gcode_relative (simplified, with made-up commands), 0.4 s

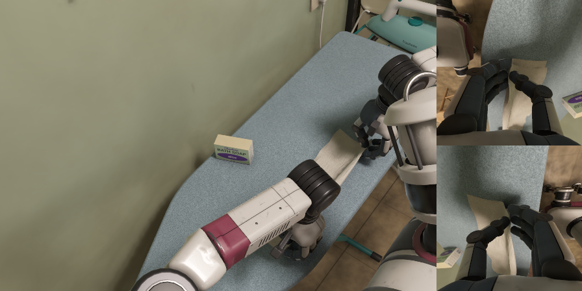R 457 -278 923, 17 0 -98, -98 -1 -17, 1, tips 0 -8 143, 23 7 145, 0 11 147, -23 8 145. L 456 42 922, 17 0 -99, 99 0 17, 1, tips 0 9 143, 23 -6 146, 0 -10 147, -23 -7 145. Camera 191 434 1796, 49 -43 -76, -75 -65 -11

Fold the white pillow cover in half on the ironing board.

T1 G91 G1 X34.0 Y0.4 Z46.4 A-0.1 B4.7 C0.0 S0.0
T2 G91 G1 X33.8 Y-0.9 Z46.9 A0.1 B4.5 C-0.1 S0.0
